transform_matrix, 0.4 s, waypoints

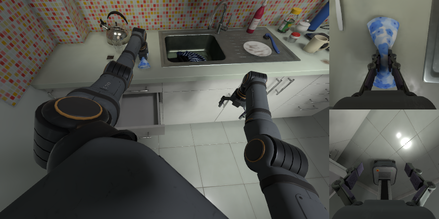R 622 23 837, 0 0 -100, 0 -100 0, 106. L 600 671 882, 29 34 -90, 76 -65 0, 16. Camera 108 49 1422, 41 36 -84, 66 -76 0
right matrix: 1.000 0.000 -0.003 0.622 0.000 -1.000 -0.002 0.023 -0.003 0.002 -1.000 0.837; gripper: 0.106
left matrix: 0.581 0.761 0.290 0.600 0.681 -0.649 0.339 0.671 0.446 0.001 -0.895 0.882; gripper: 0.016

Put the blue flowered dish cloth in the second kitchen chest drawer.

right matrix: 1.000 0.000 -0.001 0.622 0.000 -1.000 -0.001 0.023 -0.001 0.001 -1.000 0.837
left matrix: 0.582 0.760 0.290 0.586 0.681 -0.650 0.338 0.656 0.445 0.001 -0.895 0.957; gripper: 0.008
